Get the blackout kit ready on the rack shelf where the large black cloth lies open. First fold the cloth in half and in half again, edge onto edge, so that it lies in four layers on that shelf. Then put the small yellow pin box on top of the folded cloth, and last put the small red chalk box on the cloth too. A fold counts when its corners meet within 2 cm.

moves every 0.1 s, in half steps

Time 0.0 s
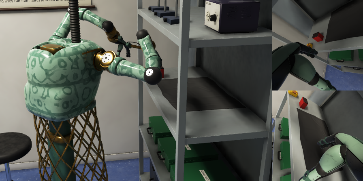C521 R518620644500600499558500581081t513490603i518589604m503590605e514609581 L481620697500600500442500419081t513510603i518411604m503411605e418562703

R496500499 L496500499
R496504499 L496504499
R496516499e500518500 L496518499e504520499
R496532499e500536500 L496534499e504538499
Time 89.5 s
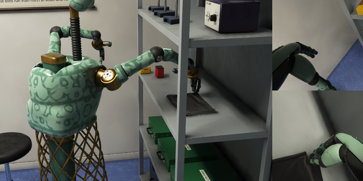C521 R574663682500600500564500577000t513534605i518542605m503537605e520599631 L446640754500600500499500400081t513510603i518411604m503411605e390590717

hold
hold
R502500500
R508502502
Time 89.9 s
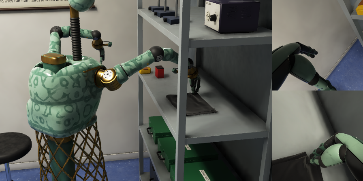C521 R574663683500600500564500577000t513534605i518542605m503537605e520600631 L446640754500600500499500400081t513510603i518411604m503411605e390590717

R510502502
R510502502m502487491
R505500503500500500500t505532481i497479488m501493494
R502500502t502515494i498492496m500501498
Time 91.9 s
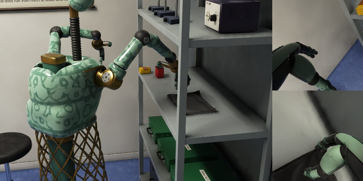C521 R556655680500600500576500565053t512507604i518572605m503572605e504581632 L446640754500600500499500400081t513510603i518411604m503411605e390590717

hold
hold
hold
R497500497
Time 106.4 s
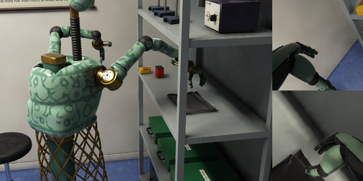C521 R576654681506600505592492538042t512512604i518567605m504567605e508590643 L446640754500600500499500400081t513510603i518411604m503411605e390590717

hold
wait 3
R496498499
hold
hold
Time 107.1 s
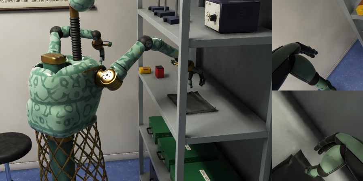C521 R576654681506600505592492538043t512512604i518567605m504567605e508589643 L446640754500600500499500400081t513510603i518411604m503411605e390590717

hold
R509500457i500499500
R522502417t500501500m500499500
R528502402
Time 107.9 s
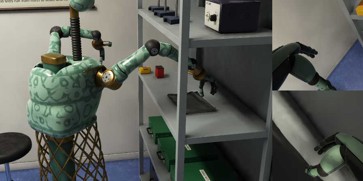C521 R586654649506600506592492540040t512513604i518566605m503566606e515589619 L446640754500600500498500400081t513510603i518411604m503411605e390590717

R518504418496492501500
R515508423495488503500
R512510427495486505500
R512510429493484505500
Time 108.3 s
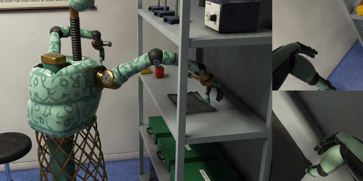C521 R590656632502600503587497548040t513513604i518566605m503565605e518596605 L446640754500600500499500400081t513510603i518411604m503411605e390590717

R508508434493484505500
R503504460495490503500
R497500485
hold
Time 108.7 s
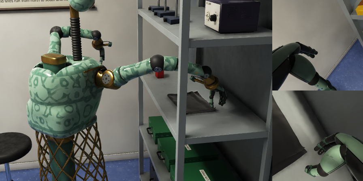C521 R591657624500600500584500554040t513513604i518566605m503565605e520601601 L446640754500600500499500400081t513510603i518411604m503411605e390590718

hold
hold
hold
R501500494501494486500t500503500i500498500m500499500
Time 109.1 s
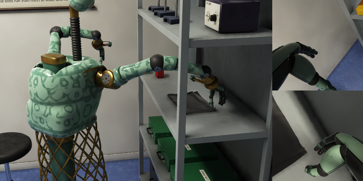C521 R591657624501600500584499554040t513513604i518566605m503565605e520601601 L446640754500600500499500400081t513510603i518411604m503411605e390590718

R508498492502488472500t501507500i500495500m500498500
R510496490501484467500t500503500i500498500m500499500
R508498490501484469500t500508499i500495500m500496500
R508498492501484469500t500498500i500501500m500499500
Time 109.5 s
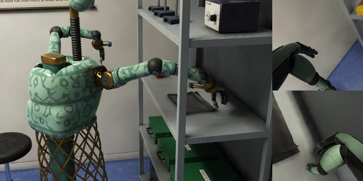C521 R595657622524597502574480564029t513520604i518561605m503562605e518603594 L446640754500600500499500400081t513510603i518411604m503411605e390590717

R508498490501486467500t500499500i499500500
R511494488503486466500t500497500i500501500
R513496487501486467500t500499500
R513496487501486467500m500499500
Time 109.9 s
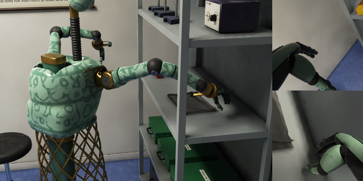C521 R599657620546589507560464571032t513517604i518562605m503563605e517603593 L446640754500600500499500400081t513510603i518411604m503411605e390590718

R513496487501486466500m501500500
R513498487501486466500t500505500i500497500m500498500
R513498487501486467500t500502500i500498500m500498500
R511500488499486467500t500507499i500495499m500497499
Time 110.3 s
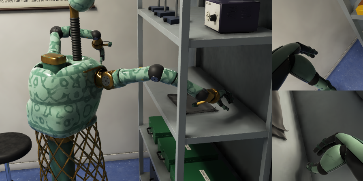C521 R604656617565575514541450576028t513520604i518560605m504561605e518609591 L446640754500600500499500400081t513510603i518411604m503411605e390590718

R511502488499486467500t500500501i500499500m500498500e512544501
R511500488501486467500t500504500i500497500m500499500e514552503
R509500486501488469500t500498501i500501501e509562496
R503500488500494482500t500498500e501540496
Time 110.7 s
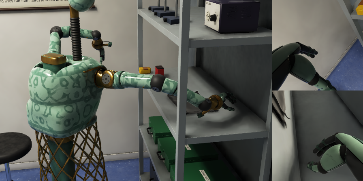C521 R608656615578558521521443579024t513522605i518558605m504559605e520620590 L446641754500600500499500400081t513510603i518411604m503411605e390590718

R495498493i500501500
hold
hold
hold
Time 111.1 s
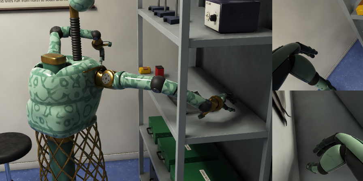C521 R608656615579558521521443579027t513520605i518559605m504559605e521621590 L446640754500600500499500400081t513510603i518411604m503411605e390590718

hold
R488496510499504514500t500499500i500501500
R481496514500512529500m500501500
R475494511499516533500i500501500e499434524
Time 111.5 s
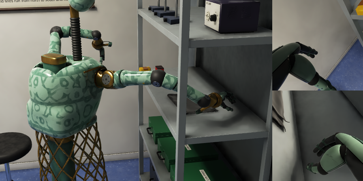C521 R606656616571568516533446578028t513519605i518559605m504560605e520615591 L446640754500600500499500400081t513510603i518411604m503411605e390590718

R475492511499516533500t500498500i500502500e501440535
R477494511499516533500m500501500e502448546
R481496512499514533500m500501500e503460550
R481496510499514534500i500501500e503470550
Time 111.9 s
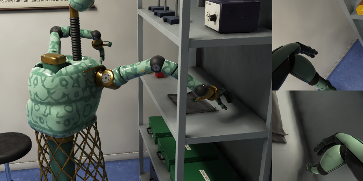C521 R602655619554584509554458573031t512518605i518561605m504561605e520602600 L446640754500600500499500400081t513510603i518411604m503411605e390590718

R481496512499516534500t500499500i500501500m500502500e501474551
R481496512499516533500
R481494510499514533500t500498500i500501500
R483494511499514533500i500501500
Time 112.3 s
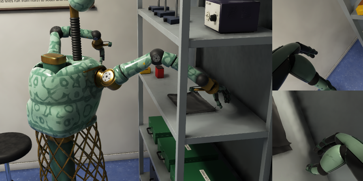C521 R598655621531595503571475566033t512516604i518562605m504563605e520597611 L446640754500600500499500400081t513510603i518411604m503411605e390590718

R483496513501516533500t500498500i500502500m500501500
R483496513501516533500
R483498511499516531500m500501500
R483500511502520527500
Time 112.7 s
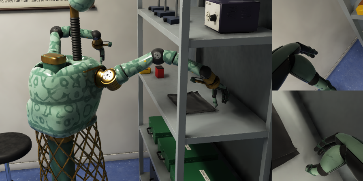C521 R594655624508600500582493556036t512515604i518564605m503564605e522599619 L446640754500600500499500400081t513510603i518411604m503411605e390590717

R486500509505524522500
R490500510509528514500
R494502509511530506500
R496504509512532503500
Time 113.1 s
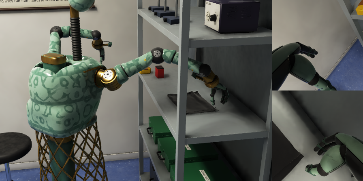C521 R593656627499600507593498537036t512515604i518564605m503564605e521599624 L446640754500600500499500400081t513510603i518411604m503411605e390590717

R496504509514534503500
R494504509514534503500
R494504509512534503500
R496504509512534503500e495506532
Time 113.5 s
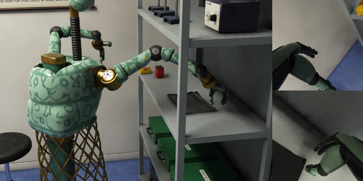C521 R593657629500599516599498511036t512515604i518564605m503564605e520597628 L446640754500600500499500400081t513510603i518411604m503411605e390590717

R496504509512534503500e495508534
R496504509512534503500e494506527
R494504509512534503500e494508529
R494504509512534501500
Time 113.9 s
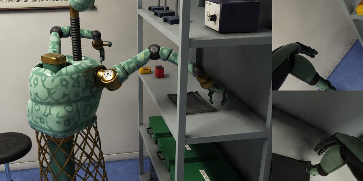C521 R593658632504597525599500485036t512515604i518564605m503564605e518598634 L446640754500600500499500400081t513510603i518411604m503411605e390590717

R494504509512532501500
R495502505508520502500
hold
hold
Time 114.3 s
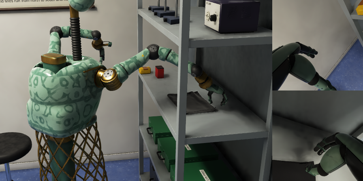C521 R593659633507596529596501473036t512515604i518564605m503564605e517598638 L446640754500600500499500400081t513510603i518411604m503411605e390590717

R496510499
R496520499
R498524500
R500522500
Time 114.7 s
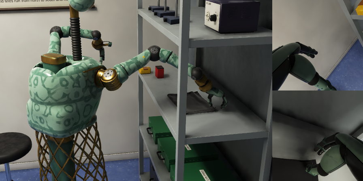C521 R593663633506596529596502473036t512515604i518564605m503564605e518600637 L446640754500600500499500400081t513510603i518411604m503411605e390590717

R505514497
R510506492
R510502490
R510502490
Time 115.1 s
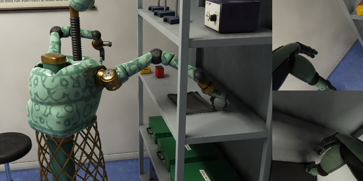C521 R596665632506596529596502473036t512515604i518564605m503564605e520603636 L446640754500600500499500400081t513510603i518411604m503411605e390590717

R506504493
R501506496t500501500
R496504499t501507499i500496500m500498500
R492500500t501516497i500490498m500496499
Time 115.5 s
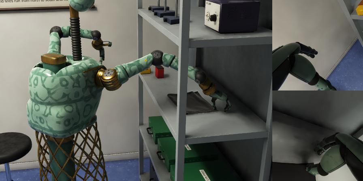C521 R597666631506596529596501473032t513518604i518562605m504563605e521605635 L446640754500600500499500400081t513510603i518411604m503411605e390590717

R489500502t503527492i499482496m500491498
R491500502t503528489i499481494m500489497
R490500500t503527487i499481493m500487497
R490498500t498486506i501507503m500501502
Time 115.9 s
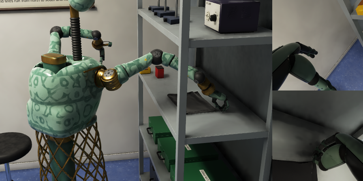C521 R596666632506596529596502473000t514543597i517548602m504550602e521604635 L446640754500600500499500400081t513510603i518411604m503411605e390590717

R490498500t499485507i501506503
R488498499t500496503i501497500m500501501
R489498502t500496502i500502501m500501501
R489500502t501509498i500496499m500497500
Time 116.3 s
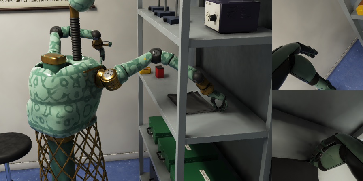C521 R594666632507596529596501473007t513532603i518551604m504554604e520602635 L446640754500600500499500400081t513510603i518411604m503411605e390590717

R490500500t502519492i499489496m500493498
R490500500t499500502i500498501m500496501
R490498500t499495503m500497501
R490498500t499495503i500499501m500498501
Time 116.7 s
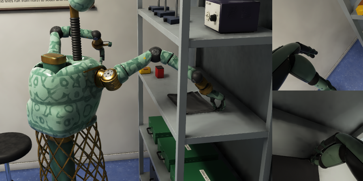C521 R593666632507596529596501473001t513535604i518549605m503549605e519601636 L446640754500600500499500400081t513510603i518411604m503411605e390590717

R492500500t500501501i500496500m500496500
Rt500503501i500495500m500496500
R496494499t500504500i500495500m500496500
R496488499t500499500i500501500m500503500
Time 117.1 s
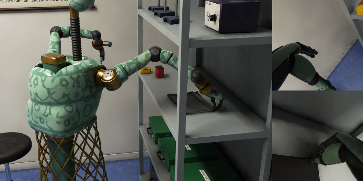C521 R593665633506596529596502473000t512536605i518545606m503545605e519601636 L446640754500600500499500400081t513510603i518411604m503411605e390590717

R498488498t500493499i500504499
R503492497t500496499i500502499m500502500
R503496497t500491500i500506500m500505501
R503494497t500495500i500504500m500503500
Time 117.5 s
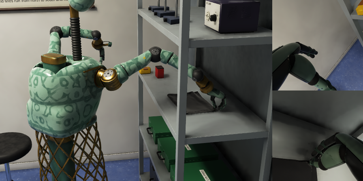C521 R594664632506596529596502474008t512530604i518550605m503550605e519601636 L446640754500600500499500400081t513510603i518411604m503411605e390590717

R503490497t500491500i500508500m500508500
R503484497t500497500i500503500m500503500
R500476498t500493500i500506500m500506500
R496470499498498500500t500496500
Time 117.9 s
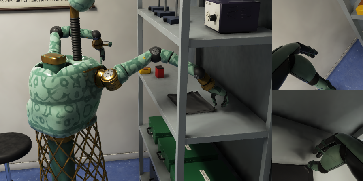C521 R595660632506596528596502474020t512523604i518556605m503556605e519601636 L446640754500600500499500400081t513510603i518411604m503411605e390590717

R493476496494492499500t500494500i500506500m500506500
R491484494492486500500i500503500m500503500e504504501
R492492490487480501500t501496500i500504500m500504500e505506497
R492496490485476501500t501497500i500503500m500503500e504504493
